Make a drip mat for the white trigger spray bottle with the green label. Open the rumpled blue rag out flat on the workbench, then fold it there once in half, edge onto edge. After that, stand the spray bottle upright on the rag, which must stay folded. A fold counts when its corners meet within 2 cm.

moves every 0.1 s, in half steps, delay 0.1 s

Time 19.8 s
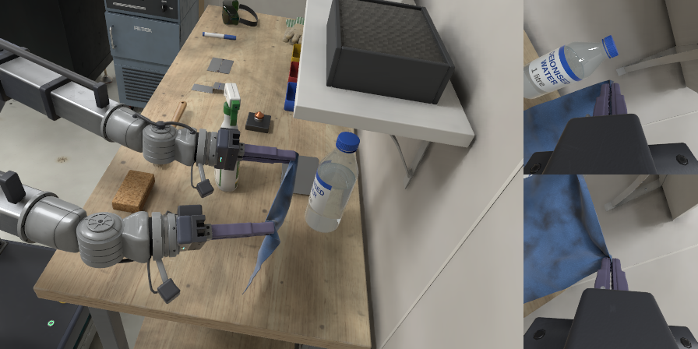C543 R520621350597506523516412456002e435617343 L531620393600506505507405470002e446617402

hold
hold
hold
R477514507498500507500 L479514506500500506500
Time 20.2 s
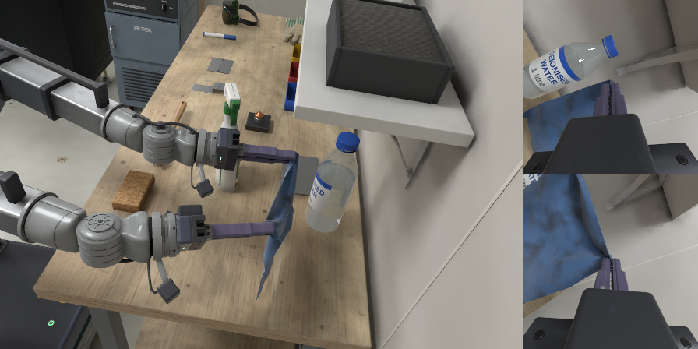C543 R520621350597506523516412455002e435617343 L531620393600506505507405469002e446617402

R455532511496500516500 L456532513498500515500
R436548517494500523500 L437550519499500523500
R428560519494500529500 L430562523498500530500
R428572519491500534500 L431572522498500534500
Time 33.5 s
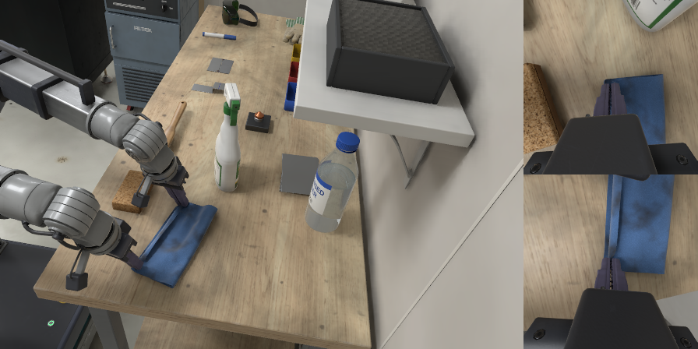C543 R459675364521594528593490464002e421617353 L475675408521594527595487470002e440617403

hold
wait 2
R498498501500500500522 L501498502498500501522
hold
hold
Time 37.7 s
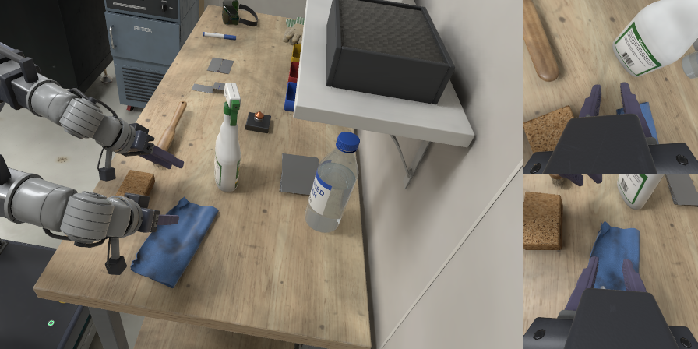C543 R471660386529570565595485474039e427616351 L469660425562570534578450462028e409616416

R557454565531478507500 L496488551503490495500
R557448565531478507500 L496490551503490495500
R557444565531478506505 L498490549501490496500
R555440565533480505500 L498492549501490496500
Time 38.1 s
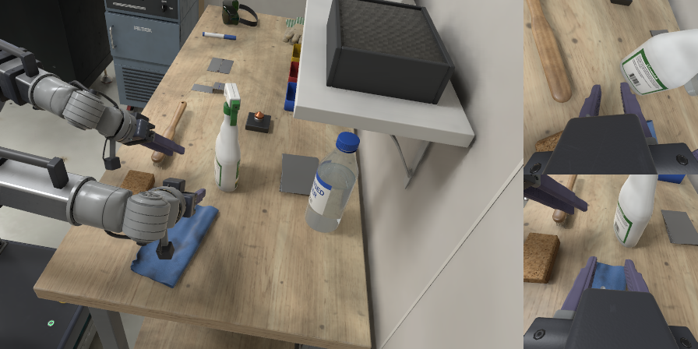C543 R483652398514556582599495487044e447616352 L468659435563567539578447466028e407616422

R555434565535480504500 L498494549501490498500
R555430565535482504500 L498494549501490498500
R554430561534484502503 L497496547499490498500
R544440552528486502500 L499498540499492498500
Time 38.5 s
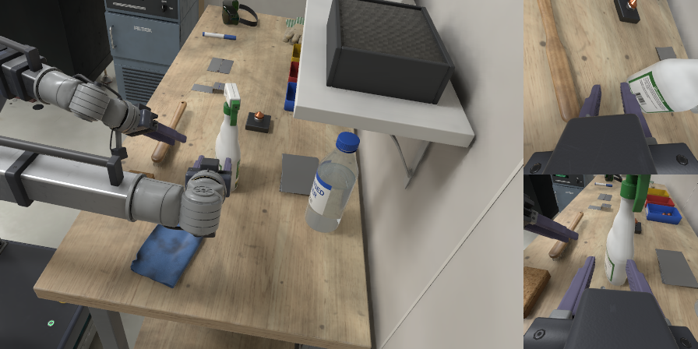C543 R495638413499534594600500501048e471616358 L468658446561566544579446472028e407616429

R532454538521490502500 L498498530499492498500
R518472520 L498498515500496500500
R505486509506498500500 L497498505500498500500
R498494501502500499500
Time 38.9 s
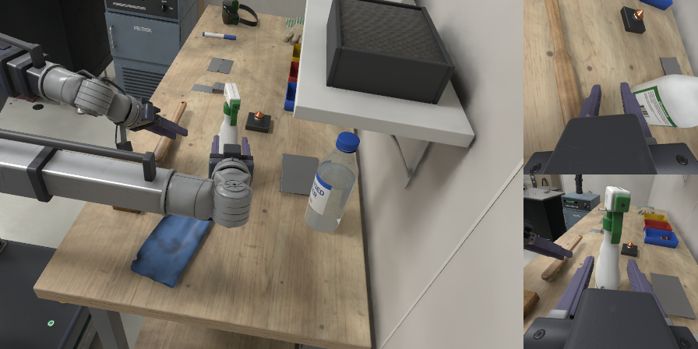C543 R500632418495525597600500505048e478616361 L468658449560566546580446475028e407616431

R498496501 L500498500
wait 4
R498498499
hold
L498498501
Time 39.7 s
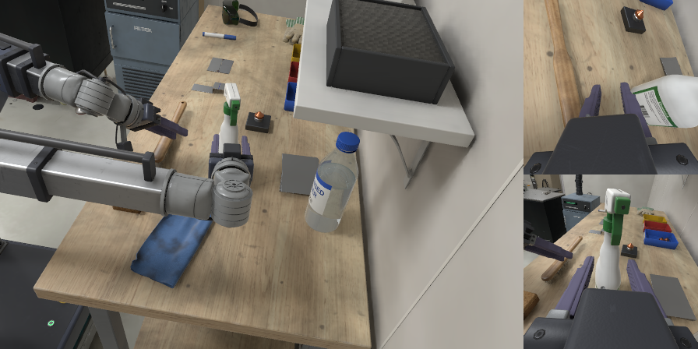C543 R499632418495524597600500505048e478616361 L468658449559566546580445475028e407616431

R500498500
hold
R498498509
R498498521
R497498538
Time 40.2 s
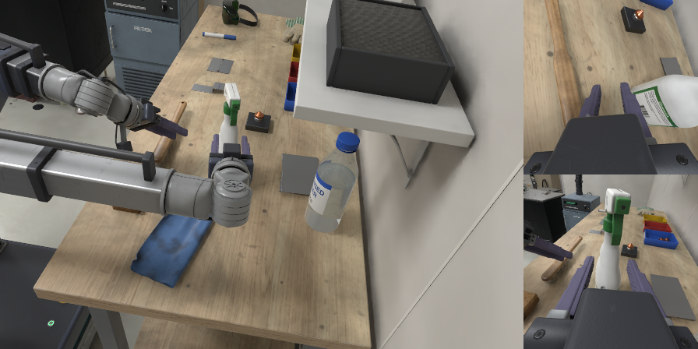C543 R499632419495524597600500505048e478616361 L468658449559566546580445475028e407616431

R498498549
R497498553
R495498554
R495498554
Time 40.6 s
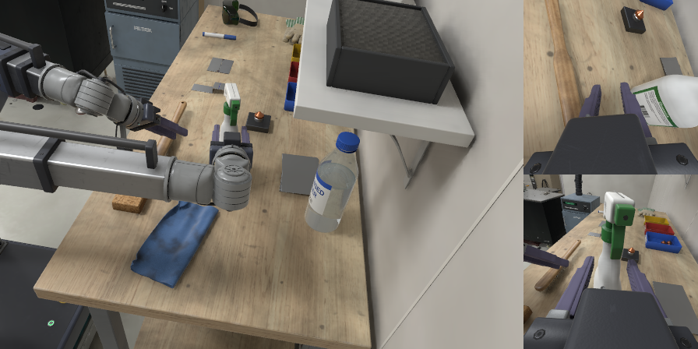C543 R499632428495524597600500506048e477616368 L468658449559566546580445475028e407616431

R495498554
R498498549
R497498538
R497498526
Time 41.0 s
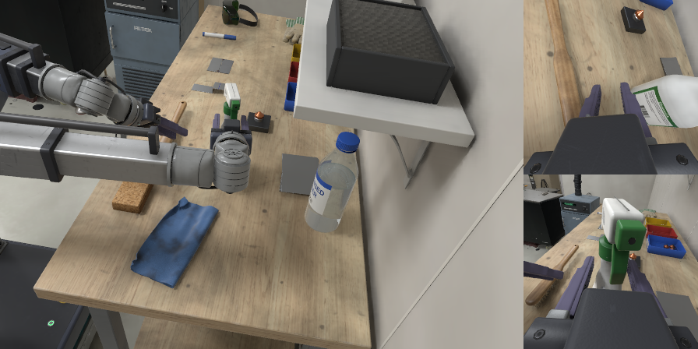C543 R498632438495524597600500506048e477616377 L468658450559566546580445475028e407616431

hold
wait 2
R500498500500500500460
R500498500500500500460
R498498501500500500460
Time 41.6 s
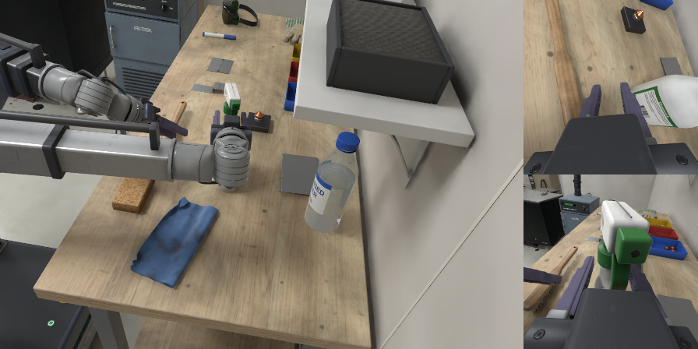C543 R498632440495524597600500505048e476616380 L468658450559566546580445475028e407616431

R498498501
R498498501500500500460
R500498500500500500466
hold
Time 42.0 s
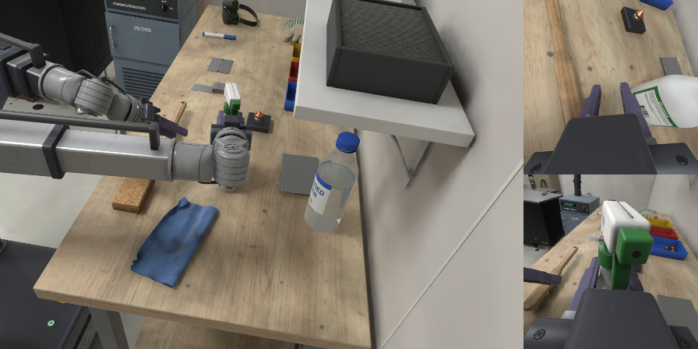C543 R498632440495524597600500505030e476616380 L468658450559566546580445475028e407616431

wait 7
L499498498
hold
hold
hold
R500494500 L500494500
R500480500e500482500 L500480500e500482500
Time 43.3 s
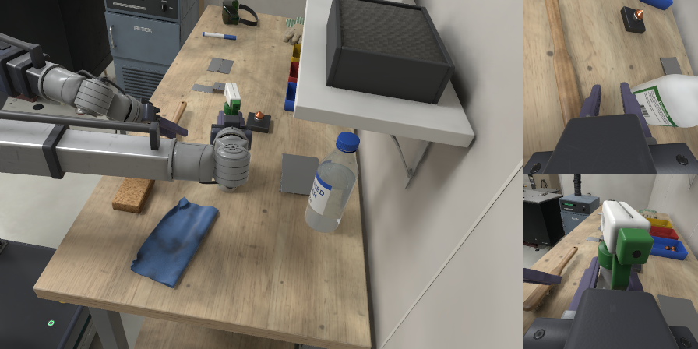C543 R498632440495524597600500505030e476616380 L468658449559566546580445475028e407616431

R498462501e500466500 L498462501e500466500
R496446501e500454500 L496448501e498454501
R496442499e499450498 L496446501e500450500
R498452499e499458498 L498456501e500458500
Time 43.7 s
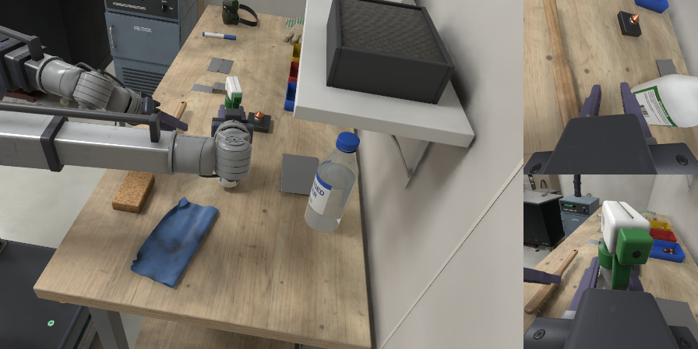C543 R498627440495525597600500505030e476611380 L468652449560566546580445475028e407611431

R498470499e500476500 L500474500e500476500
hold
L498498499
hold
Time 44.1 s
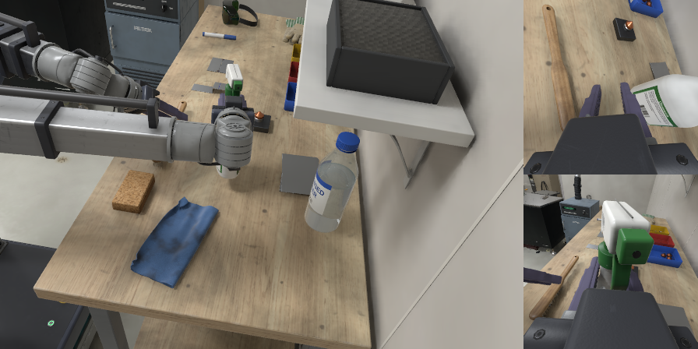C543 R498621440495524597600500505030e476605380 L468647449559566546580446475028e407605431

hold
hold
R489496476500506500500 L498498501
R480496452500512500500
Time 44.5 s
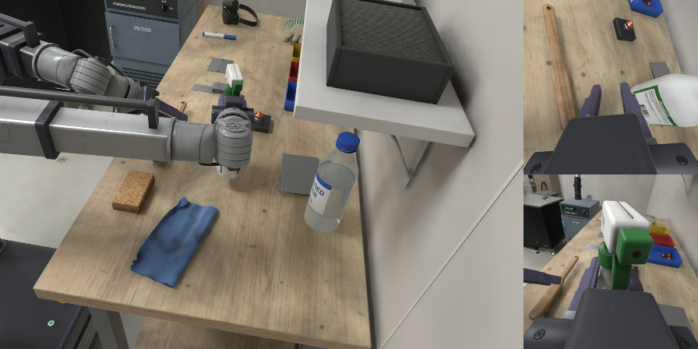C543 R498621440495524597600500505030e476605380 L468647449559566546580446475028e407605431

R470496427500520500500
R466496420500522500500
R464496415500524500500
R464496415500524500500
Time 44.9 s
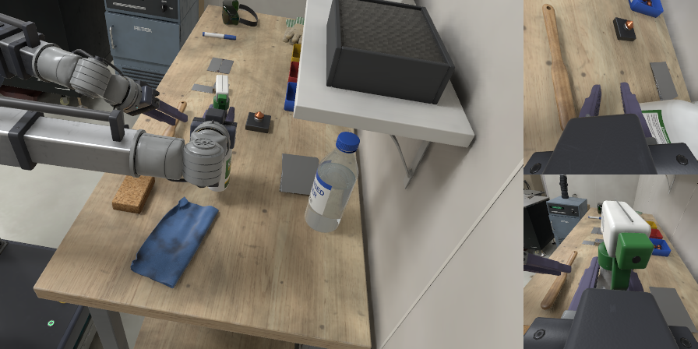C543 R493621426508524597600500492030e465605370 L468647449559566546580446475028e407605431

R466496414500524500500
R466496414500524500500
R466496414500524500500
R464496415500522500500
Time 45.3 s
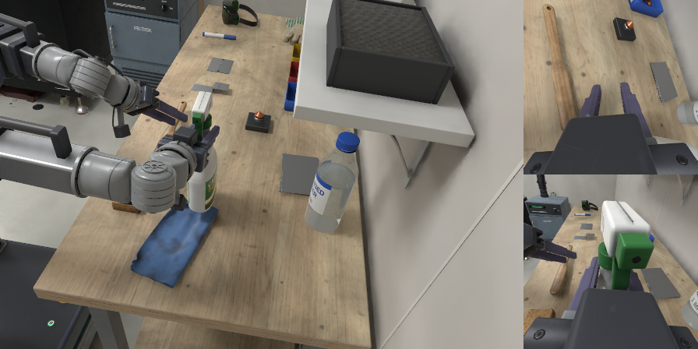C543 R487621409524525594597500476030e449605357 L468647449559566546580446475028e407605431

R464494415500522500500
R467494418500522500500
R471496429500520500500
R479496450500514500500
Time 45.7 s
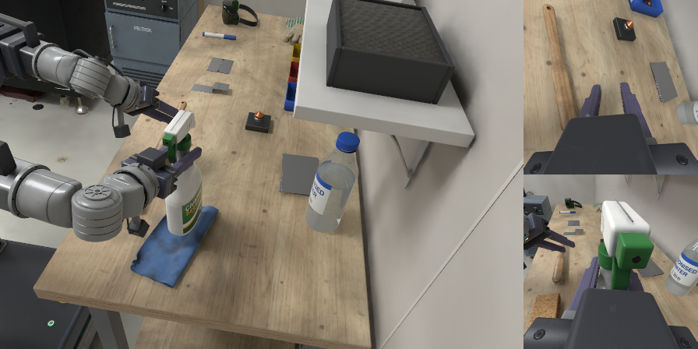C543 R480621392538524589592500461030e434605345 L468647449559566546580446475028e407605431

R488496474500508500500
hold
R498496501
hold
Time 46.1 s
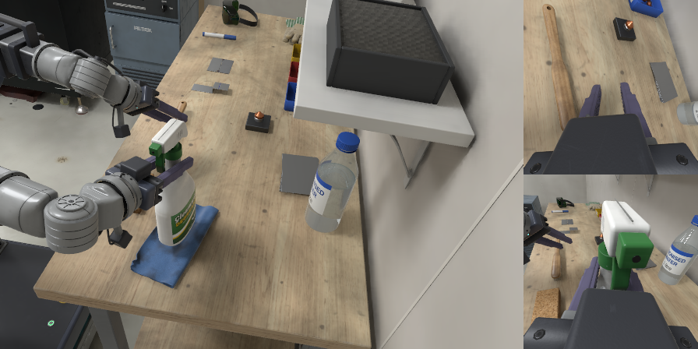C543 R478621387542525587590500456030e428605341 L468647449559566546580446475028e407605431

R498496501
R498500501 L498502501
R498514501e500520500 L498516501e500520500
R498532501e500536500 L498534501e500536500
R498546501e500546500 L500548500e502546501
